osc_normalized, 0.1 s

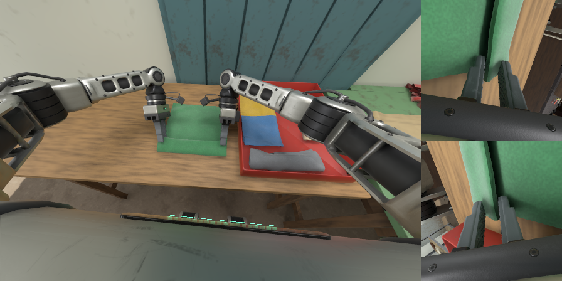R 389 -15 829, -66 5 -75, 75 4 -66, 18. L 382 213 829, -66 -12 -74, -75 2 67, 18. Base. Head 5 58. Camera 109 6 1272, 53 5 -85, 9 -100 0

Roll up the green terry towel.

[0.002, -0.002, 0.004, 0.000, 0.000, 0.000, 0.67, 0.006, -0.001, 0.007, 0.015, -0.013, 0.000, 0.67, 0.000, 0.000, 0.000, 0.000, 0.000]
